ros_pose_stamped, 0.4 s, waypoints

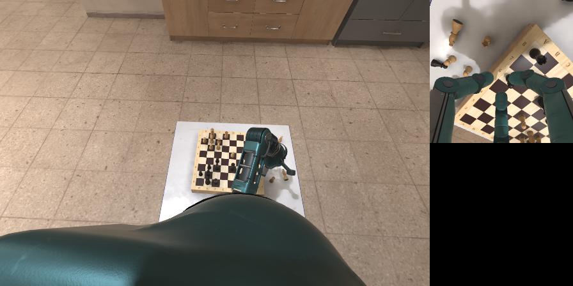R 479 -59 515, 0 -1 -100, -42 91 -1, 26, tips 0 -21 152, 18 11 152, -19 11 152. Camera 94 23 1264, 48 17 -86, 34 -94 0
pose: {position: {x: 0.4790, y: -0.0594, z: 0.5154}, orientation: {x: -0.214, y: 0.977, z: -0.003, w: 0.001}}
gripper: {position: 0.0260}
thumb: {thumb_x: 0.0000, thumb_y: -0.0213, thumb_z: 0.1518}
index: {index_x: 0.0183, index_y: 0.0106, index_z: 0.1521}
middle: {middle_x: -0.0186, middle_y: 0.0107, middle_z: 0.1523}

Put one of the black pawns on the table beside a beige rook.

pose: {position: {x: 0.4787, y: -0.0317, z: 0.5113}, orientation: {x: -0.218, y: 0.976, z: 0.001, w: 0.000}}
gripper: {position: 0.0262}
thumb: {thumb_x: 0.0000, thumb_y: -0.0205, thumb_z: 0.1518}
index: {index_x: 0.0184, index_y: 0.0106, index_z: 0.1521}
middle: {middle_x: -0.0187, middle_y: 0.0108, middle_z: 0.1523}
